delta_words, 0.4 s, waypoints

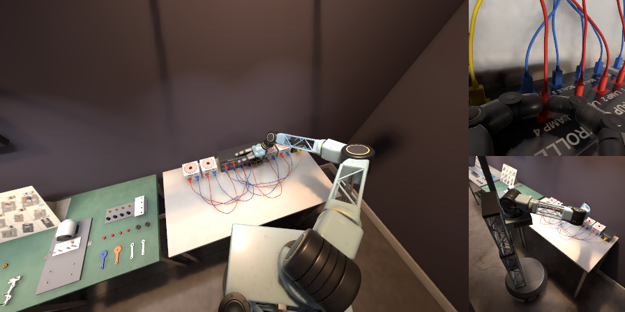R 111 1000 713, -53 84 -8, -80 -54 -27, 3, tips 0 -17 156, 30 126 155, 0 9 159, -30 126 155. Base. Head 6 53. Camera 1988, 0 80 61, 100 0 0

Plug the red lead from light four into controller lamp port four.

R up 2 away 2 tipaway 0 close 3t500515491i500499501m500475482r500500500 B500500500
